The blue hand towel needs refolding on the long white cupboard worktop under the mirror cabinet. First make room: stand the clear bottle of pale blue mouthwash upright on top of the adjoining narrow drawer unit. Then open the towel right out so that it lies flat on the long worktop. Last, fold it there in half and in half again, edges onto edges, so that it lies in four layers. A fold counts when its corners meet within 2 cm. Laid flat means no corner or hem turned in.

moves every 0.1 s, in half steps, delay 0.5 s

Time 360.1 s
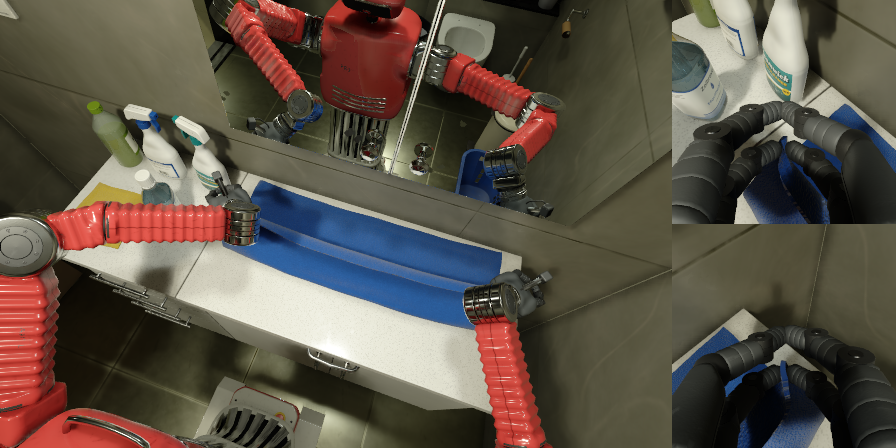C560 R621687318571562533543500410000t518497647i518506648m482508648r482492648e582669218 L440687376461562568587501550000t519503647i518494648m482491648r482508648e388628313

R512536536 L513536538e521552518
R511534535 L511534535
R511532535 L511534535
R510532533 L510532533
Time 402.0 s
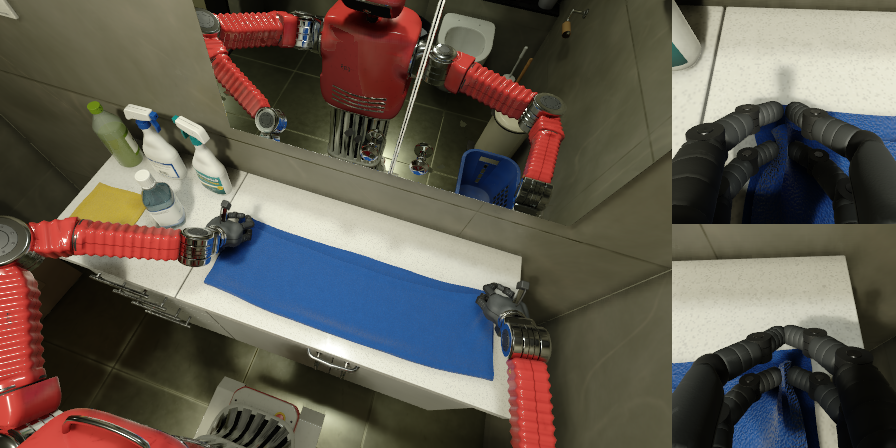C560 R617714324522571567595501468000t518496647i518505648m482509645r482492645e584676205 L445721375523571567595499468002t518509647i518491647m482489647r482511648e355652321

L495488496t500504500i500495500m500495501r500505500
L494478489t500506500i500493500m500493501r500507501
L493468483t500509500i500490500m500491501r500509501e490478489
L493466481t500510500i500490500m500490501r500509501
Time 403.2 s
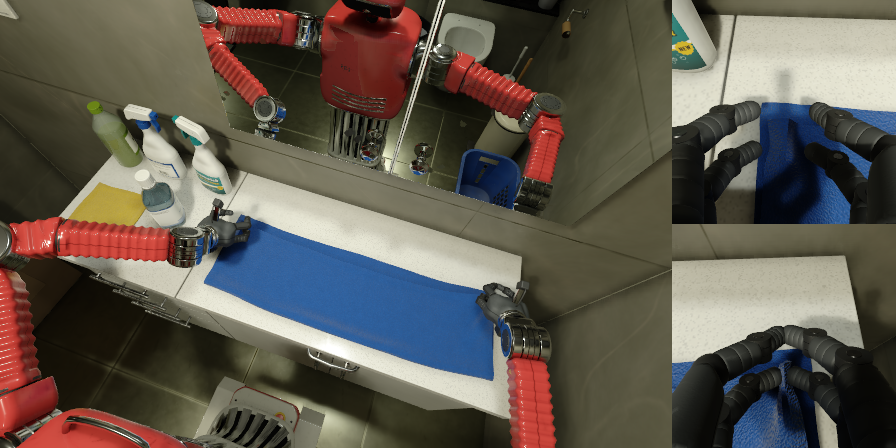C560 R617714324522571567595500468000t518496647i518505648m482509645r482492645e584676205 L442714372523571567595499468038t518527647i518474647m482474647r482526647e352649318

L511524521
L506524515
L502520504t500498500i500502500m500502500r500498500
L501510497t500496499i500505499m500505499r500495499
L501502497t500498500i500502500m500501500r500499500
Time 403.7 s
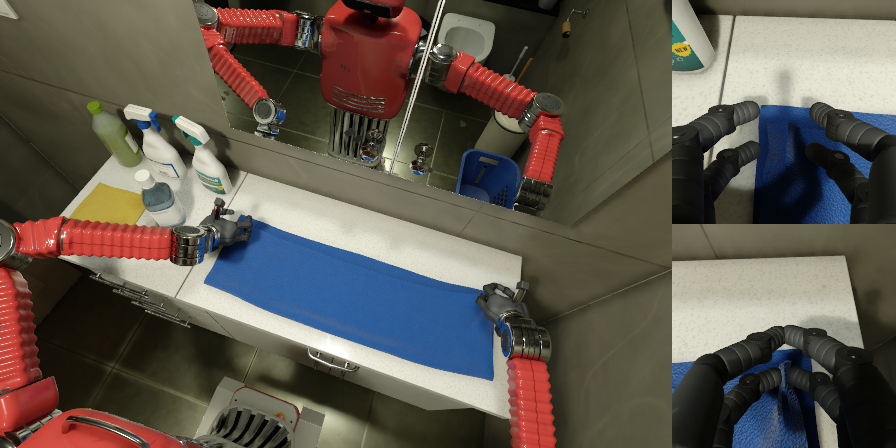C560 R617714324522571567595500468000t518496647i518505648m482509645r482492645e584676205 L443715373523571567595499469038t518527647i518473647m482473647r482526647e353650319

L501498497t500499500m500501500r500499500
L501498497t500494499i500509498m500509498r500491498
L503498496t500499500i500501500m500501500r500499500
L504496498t500496500i500503500m500503500r500497500
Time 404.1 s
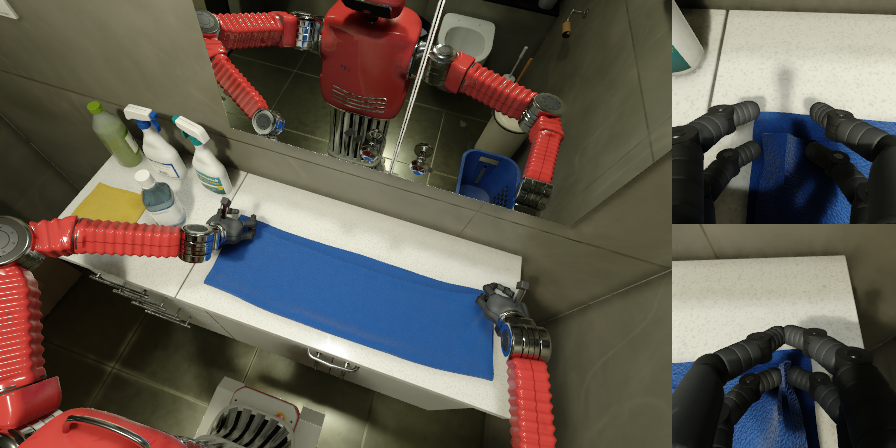C560 R617714324522571567595500468000t518496647i518505648m482509645r482492645e584676205 L445721377522571567595500469037t518527647i518473647m482473647r482526647e355653321

Lt500496501i500502501m500503501r500497501
L501496497t500495498i500508498m500508498r500492498
L503496496t500499500i500501500m500500501r500500501
Lt500498500i500502500m500501500r500499500
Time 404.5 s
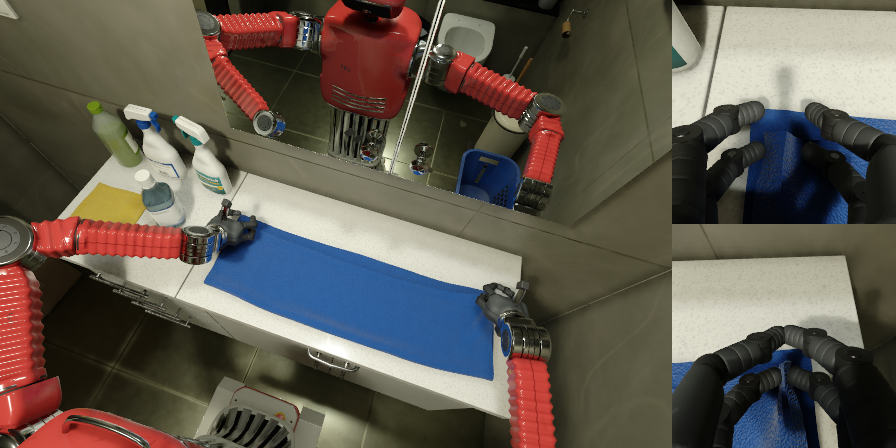C560 R617714324522571567595500468000t518496647i518505648m482509645r482492645e584676205 L445722377523571567595499468030t518523646i518477646m482477646r482523646e356653321

L502498499t500498501i500502501m500502501r500497501
L502498499t500496500m500504500
Lt500496500i500504500m500504500r500496500
L501496497t500496500i500504500m500505500r500495500
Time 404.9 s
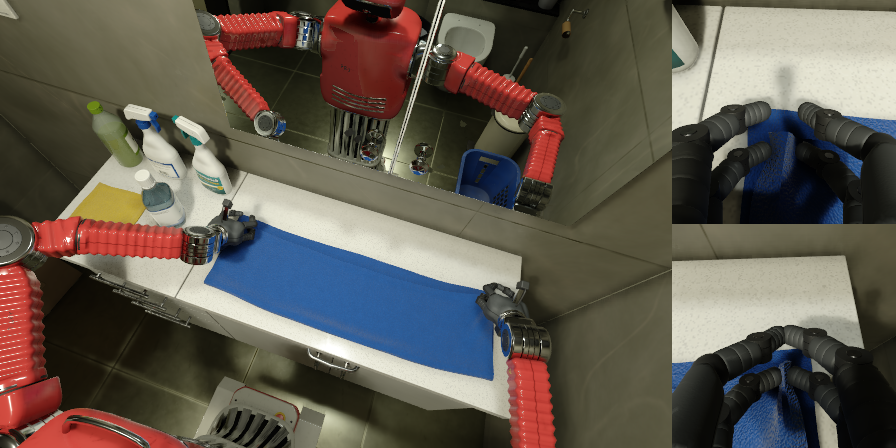C560 R617714324522571567595500468000t518496647i518505648m482509645r482492645e584676205 L446722377523571567595499468018t518517646i518484646m482484645r482516646e356653321

L501496497t500496500i500504500r500495500
Lt500496500i500504500m500505500r500495500
Lt500496500i500504500m500505500r500494500
Lt500496500i500504500m500506499r500494499
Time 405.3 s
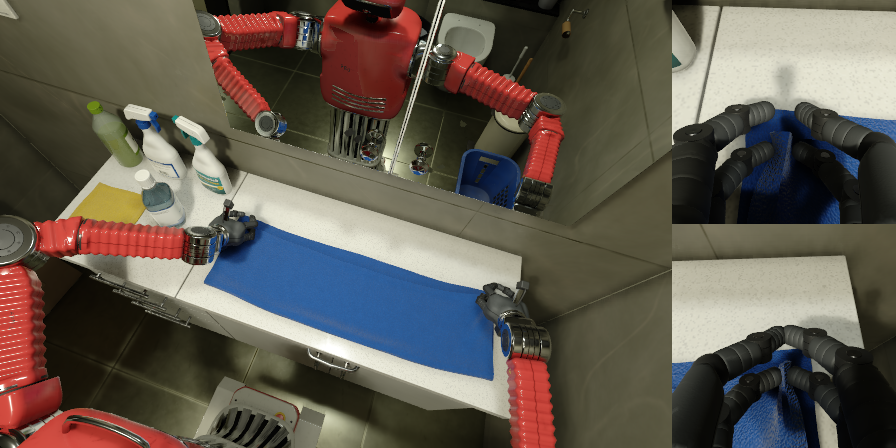C560 R617714324522571567595500468000t518496647i518505648m482509645r482492645e584676205 L446722377523571567595499468014t518515646i518485646m482485646r482515647e357653322

L499494498t500496500i500505500m500507499r500493499
L500490500t500496500i500505500m500508499r500492499
L498478501t500495500i500505500m500505499r500497499
L496464502t500495500i500506499m500503498r500497498e498478492
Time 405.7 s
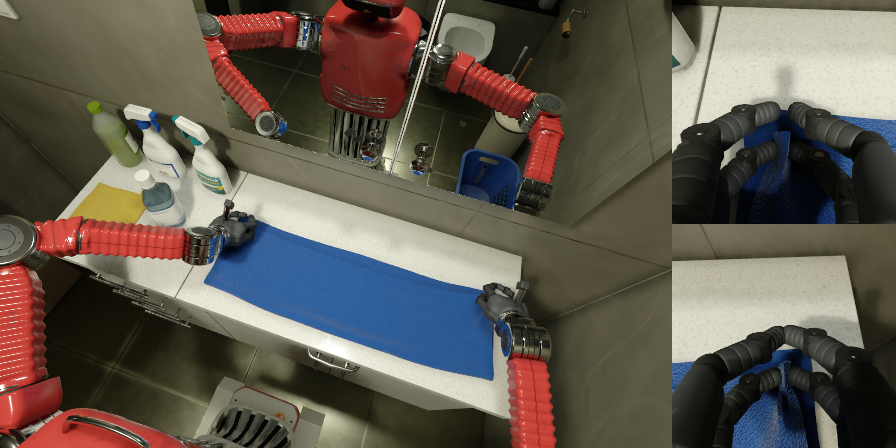C560 R617714324522571567595500468000t518496647i518505648m482509645r482492645e584676205 L447722377523571567595499468004t518509646i518490646m482489647r482511647e357653322

L496460502t500496498i500506497m500510496r500490496
L497466504t500489494i500517491m500520491r500479491
L498478501t500481489i500528483m500531483r500468483
Lt500474483i500537474m500540473r500459472
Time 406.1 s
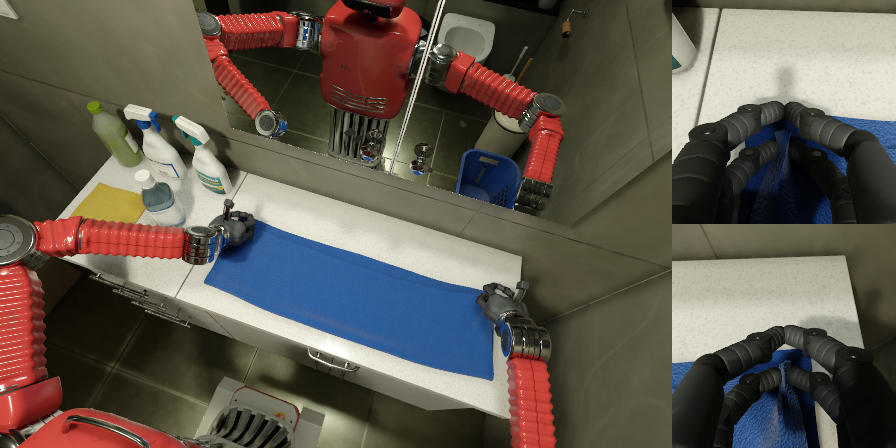C560 R617714324522571567595500468000t518496647i518505648m482509645r482492645e584676205 L447721377523571567595499468000t518506647i518493647m482490649r482510649e357653322

L499496498m500540473
Lt500475484m500540473
hold
hold
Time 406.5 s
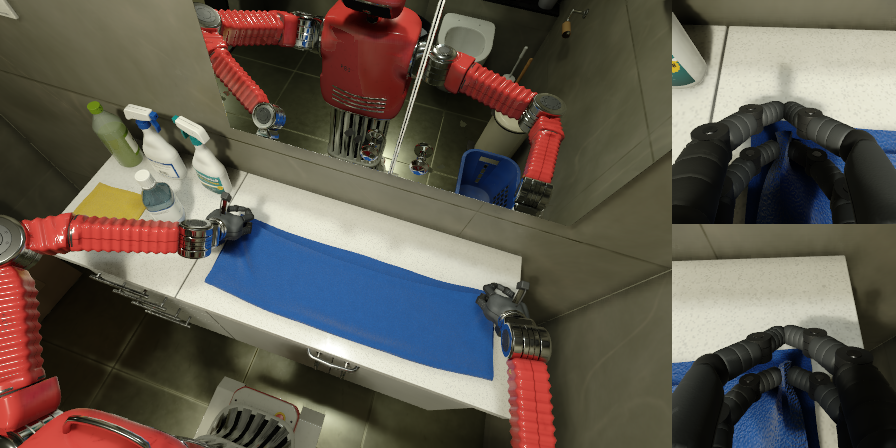C560 R617714324522571567595501468000t518496647i518505648m482509645r482492645e584677205 L446714378523571567595499468000t518505647i518494647m482491648r482509648e356649320

hold
hold
hold
hold
hold
hold
hold
hold
Lr500460473
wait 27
R498488496 L498488496
R497476495 L496476497
R498458492 L493458495
R497448490 L492446493
R497444490 L493442495
R498454492 L495452498
